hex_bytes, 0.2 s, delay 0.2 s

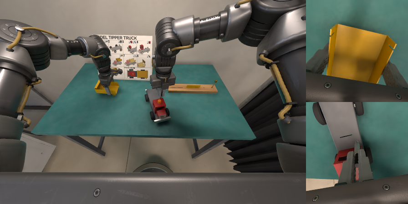R 45 407 373, 0 100 0, 97 0 26, 7. L -290 497 509, -7 100 0, -3 0 -100, 83. Base. Head 0 52. Camera 533, 0 79 62, 100 0 0

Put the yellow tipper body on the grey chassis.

802800811800800800FFA80080080080080080055A800800800800800
